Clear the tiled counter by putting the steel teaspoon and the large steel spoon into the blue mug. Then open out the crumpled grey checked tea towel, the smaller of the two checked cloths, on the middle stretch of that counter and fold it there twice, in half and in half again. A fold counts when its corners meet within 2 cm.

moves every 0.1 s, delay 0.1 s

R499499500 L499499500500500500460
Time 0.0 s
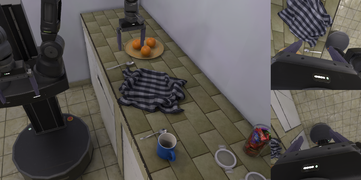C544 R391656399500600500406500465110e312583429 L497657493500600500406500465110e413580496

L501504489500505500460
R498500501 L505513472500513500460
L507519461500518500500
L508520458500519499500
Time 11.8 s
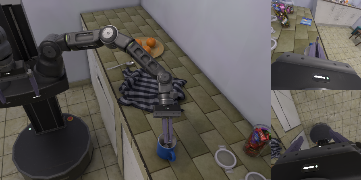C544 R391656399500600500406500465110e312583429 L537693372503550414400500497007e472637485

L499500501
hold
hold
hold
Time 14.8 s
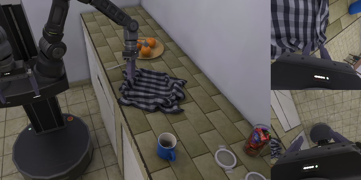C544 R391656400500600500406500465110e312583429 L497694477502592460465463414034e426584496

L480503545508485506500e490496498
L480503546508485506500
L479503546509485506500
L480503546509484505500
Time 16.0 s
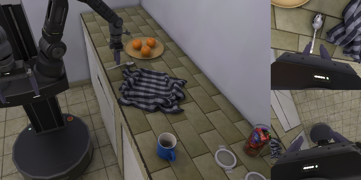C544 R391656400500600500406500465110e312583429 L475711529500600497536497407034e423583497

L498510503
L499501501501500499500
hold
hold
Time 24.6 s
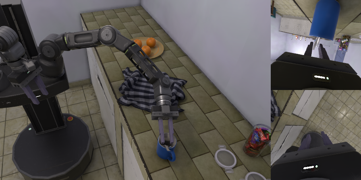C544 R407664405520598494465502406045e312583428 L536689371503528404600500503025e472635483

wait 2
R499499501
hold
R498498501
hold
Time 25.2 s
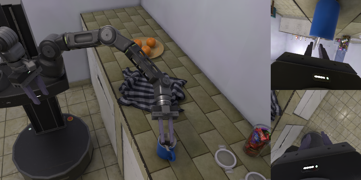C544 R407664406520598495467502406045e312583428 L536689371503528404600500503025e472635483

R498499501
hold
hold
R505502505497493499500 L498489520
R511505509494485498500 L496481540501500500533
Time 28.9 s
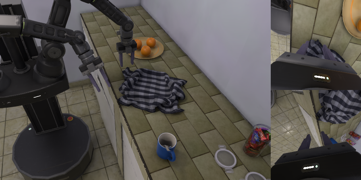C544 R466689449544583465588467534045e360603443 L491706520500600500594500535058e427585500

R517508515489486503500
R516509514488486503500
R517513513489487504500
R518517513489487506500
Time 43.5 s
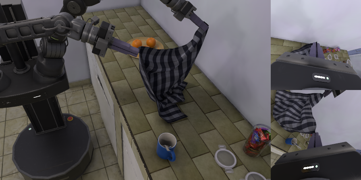C544 R505612416593534490535406502002e358609424 L578610460581557489510467406003e440592477

R505468488503504488500 L522468478500505481500
R504468490502503486500 L518469479499504481500
R504469491501502485500 L516470480498503481500
R503469491501502484500 L515471481498503481500
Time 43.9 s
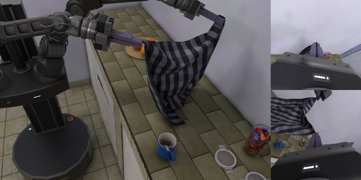C544 R507598411598517486517401496002e359609426 L588597450593533482493467406003e443595475

R502471491501502485500 L514472481499503481500
R501475494500502487500 L511474484499502483500
R501480495500502488500 L508478485498502486500
R501483496501501490500 L506480487499502487500
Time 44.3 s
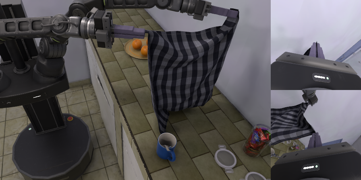C544 R509587407599497483496400495002e359607429 L594586442597509478482469407003e446597473

R501485496501501492500e512505521 L505482490499502488500
R499484495501501492500e513507523 L504484490499502490500
R498482497500501491500e512508520 L504485491499502491500
R498483497500501492500e511509512 L503486493499501491500
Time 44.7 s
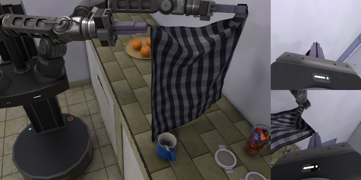C544 R510581406597484483483402494002e363607439 L597579437597493475474471408003e450601474

R498490497e508508504 L501491496
R498495499500501498500e505506500 L499495497
Re503504499 L498497499500501499500
hold
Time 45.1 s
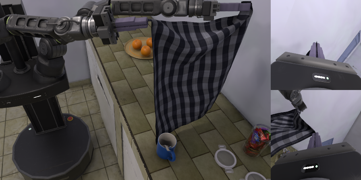C544 R510577405596479482478403494002e365609442 L599576435596486475472472408003e453604473

hold
hold
hold
hold
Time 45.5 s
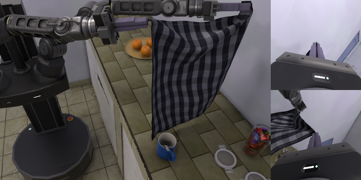C544 R510577405596479482478403494002e365610442 L599576435596486474471472408003e454605474

R496499501 L496498501
hold
hold
hold
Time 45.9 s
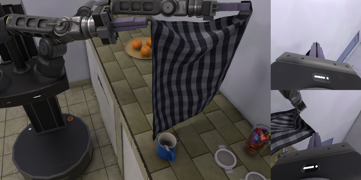C544 R510577405596479482477403494002e365609442 L598576435596486474471472408003e453604475

hold
hold
hold
hold
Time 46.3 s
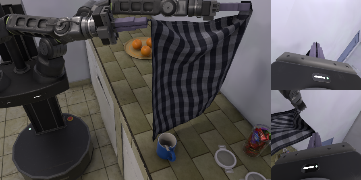C544 R510577405596479482478403494002e365609442 L598576435596486474471472408003e453604475

hold
hold
hold
hold
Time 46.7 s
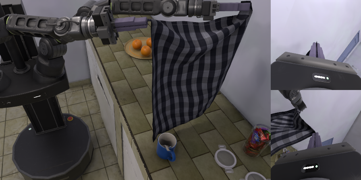C544 R510577405596479482478403494002e365609442 L598576435596486474471472408003e453604475

hold
hold
hold
hold
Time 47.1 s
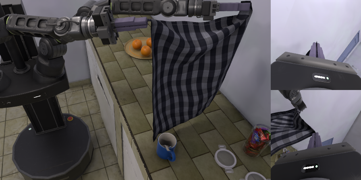C544 R510577405596479482478403494002e365609442 L598576435596486474471472408003e453604475

hold
hold
hold
hold
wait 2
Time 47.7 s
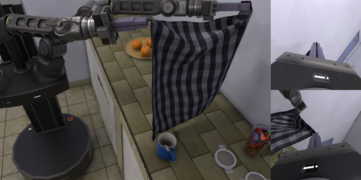C544 R510577405596479482478403494002e365609442 L598576435596486474471472408003e453604475

hold
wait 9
R493498498 L498499501
R488497495 L499500501
R487495494
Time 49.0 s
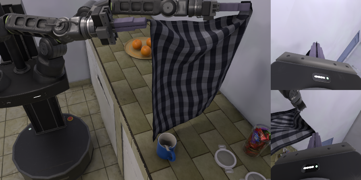C544 R509577404596479482477403494002e364608443 L599576435596486474471472408003e453604475

R488496494 L498500501
R492498496
hold
hold
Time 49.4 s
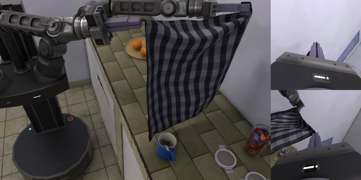C544 R505576402596479482477403494002e361604443 L599577435596486474471472408003e453604475

hold
R497499501
hold
hold
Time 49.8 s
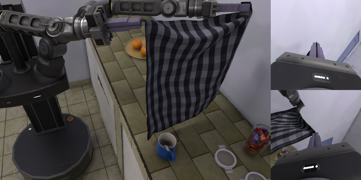C544 R505576402596479482478403494002e361604443 L599577435596486474471472408003e453604475

hold
hold
hold
R498498502
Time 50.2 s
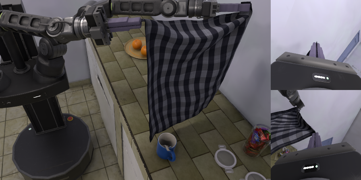C544 R505576402596479482478403494002e361604443 L599577435596486474471472408003e453604475

hold
R498499501
hold
hold
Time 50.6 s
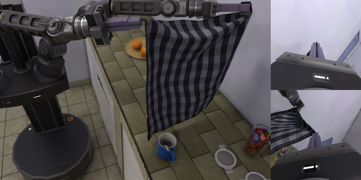C544 R505576402596479482478403494002e361604443 L599577435596486474471472408003e453604475

hold
hold
hold
hold
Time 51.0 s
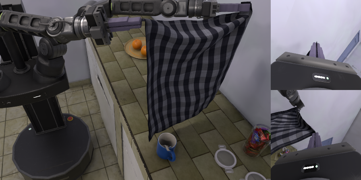C544 R505576402596479482478403494002e361604443 L599577435596486474471472408003e453604475

hold
hold
hold
hold
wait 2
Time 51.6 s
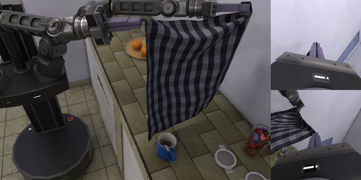C544 R505576402596479482478403494002e361604443 L599577435596486474471472408003e453604475

hold
hold
R497502504501499503500 L497501503501499501500
R497504507502499505500 L497503506502499503500
R495505506502499506500 L495503507502499504500
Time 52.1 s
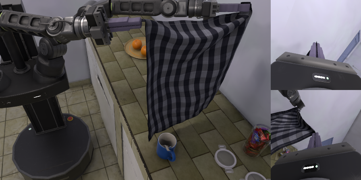C544 R505577402597481482480402493002e360603442 L599578436596487475472472408003e453604475

R495504509502499506500e493496489 L496504508501499504500
R494500509502498504500e496496500 L496505506501499504500
R495503510501498505500e500496511 L496505507502499505500
R495507511502498508500e502497518 L495506510503499506500
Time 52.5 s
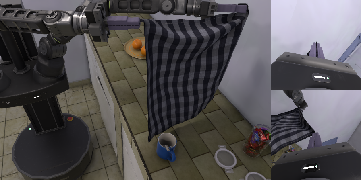C544 R504578405598489484487401490002e357601439 L598580438597493476475473407003e451602474

R494509512504498510500 L495508513503499507500
R493510513505498511500 L494509514503498508500
R492513517505497513500 L493513516504498510500
R490517521506497516500 L491518520505498511500
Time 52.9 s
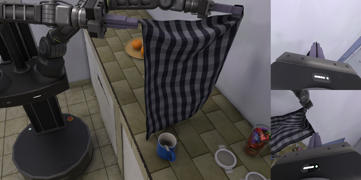C544 R503582410599504487502401485002e358600448 L597584443597505478479475405003e449600474

R488522525507497517500 L490523525506497513500
R488527529507496517500 L489526528506497515500
R487531531508495517500 L488531530506497516500
R486534532508495517500 L487533532506497516500
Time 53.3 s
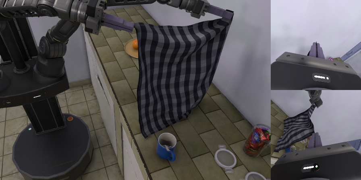C544 R498593422595532495530408476002e359601454 L593596455594528483488480403003e446597477

R485536534507495517500 L486535533506498516500
R485537535507496517500 L486536533506498516500
R485538535508496517500 L486536533507497516500
R485537535508495516500 L486536533507497515500
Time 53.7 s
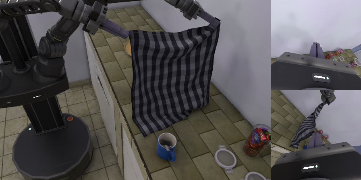C544 R493609437583555505554422469002e360602457 L587612469585551490496488401003e447597480

R485537534508494512500 L485537533505498514500
R484539536508495507500 L485539534504499513500
R484540537508495505500 L485539535503499513500
R484539537509495505500 L485539534503498512500
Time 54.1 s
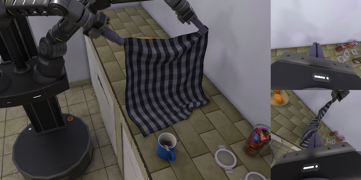C544 R488625450574565517566434465002e358600462 L583627482574567496500495400003e448598482

R486539534509496505500 L486540533504498512500
R485540535509496505500 L486540533504499512500
R485540535509495505500 L486539534503499512500
R485539535508495505500 L485538534503498512500
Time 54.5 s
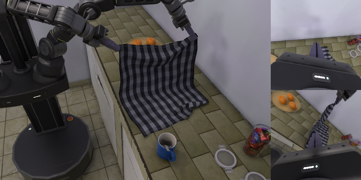C544 R482643466568567531573444461002e354597467 L577645497561579502503500400003e452601485

R486539534509495504500 L486538534503499509500
R485539535512495503500 L486538533503499505500
R485538535513495502500 L486537533503499503500e502503503
R485538535513495502500 L486536534502499503500e504505504
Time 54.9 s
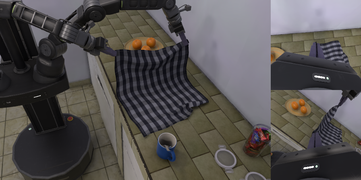C544 R476661481561565546579454459002e354597468 L572663512550587506504505400003e455604488

R486538535513494503500 L486537534502499503500
R486538534513494503500 L486537534503499503500
R485538534513494502500 L486538533503499503500
R485538534513494502500 L486537533502499503500
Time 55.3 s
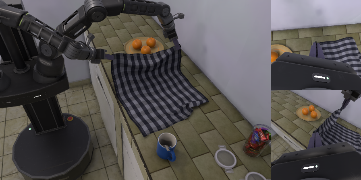C544 R471678497554556562584466458002e358601465 L566680527545589510505509400003e456606491

R485538535513494503500 L486536534502499502500
R486538535513494504500 L486537534503499501500
R486537534514493505500 L487536533503500501500
R486536534515492505500 L487535533503500501500
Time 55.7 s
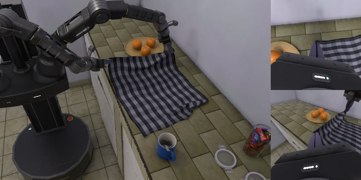C544 R465695512546545577589478460002e367611463 L561697542542590514506512401003e460610495

R486536532512493506500 L487535531502499501500
R487537530507493508500 L488535528502499501500
R490527521503495506500e511529501 L491524521
R495512510e505513495 L495511510
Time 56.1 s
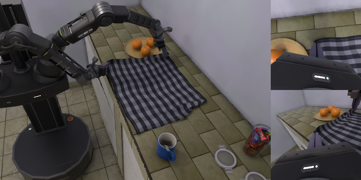C544 R459711527533534588594493468002e376629462 L556713555540590517506516401003e463617501

R498502501500500501500e502504495
L498499500
L499499500
hold
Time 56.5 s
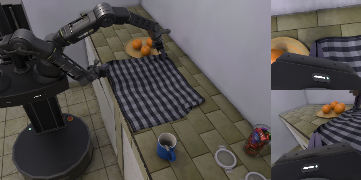C544 R458715529530534589595496469002e378632461 L554716558540590517506516402003e464618502

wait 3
R500500499 L500499499
hold
R499499499 L500499499
hold
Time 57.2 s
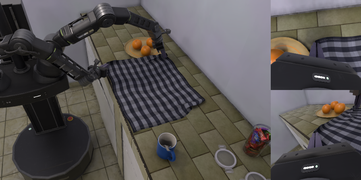C544 R459715529530535589595496469002e378632461 L555716558540590517506516402003e464618502

hold
hold
hold
R504481487500502496500 L503480488501500497500
R508462474499505492500 L507461476501500494500
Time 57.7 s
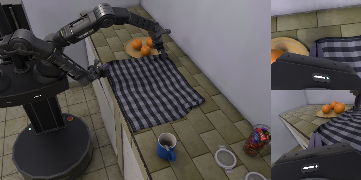C544 R459714529531534589595495469002e378632461 L555716557540590518506516402003e464619502

R510454467499507489500 L508453470501501491500
R511456468498508488500 L509456471500501489500
R512457468498509488500 L511457471500501489500
R511458468498508489500 L511457471500501490500
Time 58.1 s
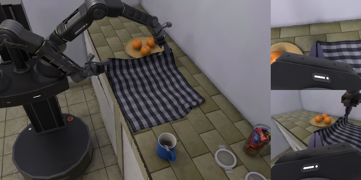C544 R464695514546530583589479459002e372618454 L560696545553583518508516402003e456606497

R511458467496508489500e482475494 L510457470500501490500
R512458466495509489500 L510457469499501490500
R512457467494510489500 L510457469498502490500
R513458466494510488500 L511457469498502490500
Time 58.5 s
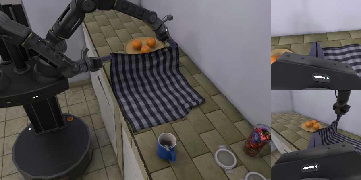C544 R469676500561526575577462449002e363606450 L565677531566574516508514401003e447596494

R512458466493510488500 L511457468498502490500
R512458465493511489500 L511457468498502489500
R512457465493511488500e483485501 L510457468498502489500
R512458466493510488500e485488502 L510457467498502489500
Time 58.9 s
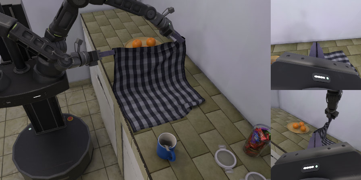C544 R475658484576521561561444443002e354597448 L570659517577563512507510401003e439590493

R512458466492510489500 L511457467497502489500
R512458464491511490500 L510457467496502489500
R513459464490512491500 L510457468496502490500
R513458465490512492500 L510457467496503489500
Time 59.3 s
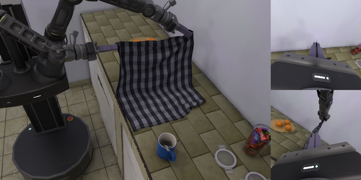C544 R481640468588515546541428444002e347591448 L575641503586550506505504400003e434588493

R512458465489512492500 L510458467496503489500
R512459465489512492500 L510457467495503489500
R512458464489512492500e498498507 L509458467495503489500
R512458464489512492500e501499508 L509458467495504489500
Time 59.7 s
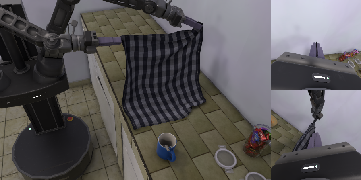C544 R487622453596510527523416451002e343589449 L581622489593536500501496400003e433587492

R511459465489512492500e503501506 L510458468495504489500
R511460466489511492500e506503506 L509459470495503489500
R511462468490511492500 L509461470494505488500
R510463469490511493500 L508463471492506487500
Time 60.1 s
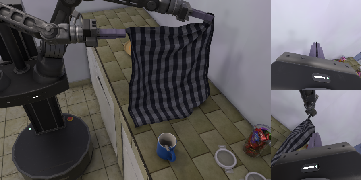C544 R493604437599502510506407464002e343589451 L586605474598521492494489401003e434587488

R510464472490511493500 L508464476492505487500
R509464471490511493500 L506464473492506487500
R509465470490512493500 L506463473492506486500
R509464470490512493500 L506463473492506486500
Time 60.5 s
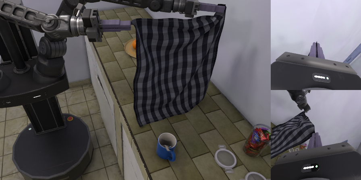C544 R498589424600493494492403479002e348592453 L590589463598500482483479404003e439590488

R509464472490511493500 L507466473492506487500
R508468474490510493500 L506468477492506488500
R504479485494506495500 L502479485495504492500
R500490495498502498500 L499490495
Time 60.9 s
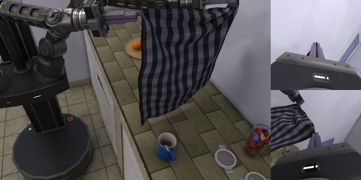C544 R503576412597482481481402495002e357598454 L594576452595481475470473409003e445595486

L497495499
R497498500500501499500
hold
hold
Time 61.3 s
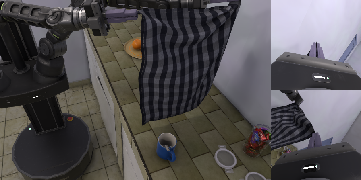C544 R502574411596481480480402496002e358600454 L594574451595479475470473409003e446596485

hold
hold
R497499502 L497498501
L497499502
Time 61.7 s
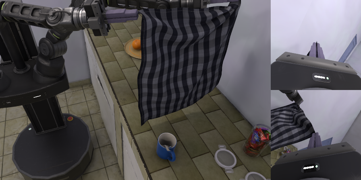C544 R503574411596481480480402496002e358600454 L594574451595479475470473409003e446596485

R497498502 L497499502
L497498501
hold
hold
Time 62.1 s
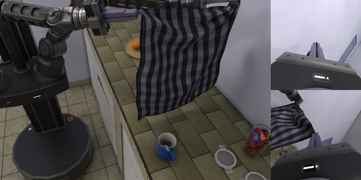C544 R502574412596481480480402496002e358600455 L594575451595479475470473409003e446595485

hold
hold
hold
hold
